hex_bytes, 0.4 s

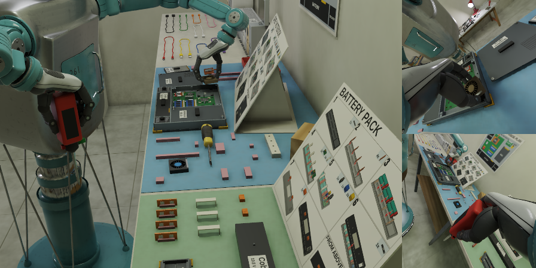R -285 386 844, 1 99 15, 79 -10 60, 35, tips 14 13 124, 19 63 125, 4 63 125. L 3 557 1553, 0 100 0, 96 0 29, 45, tips 15 -17 124, 21 -77 125, 4 -77 125. Base. Camera 624, -2 45 89, 100 5 0

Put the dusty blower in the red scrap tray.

800800800800800800C9A80080080080080080080080080091C9C57BE7EC7F62FAB01800800800800800800800800800800800800
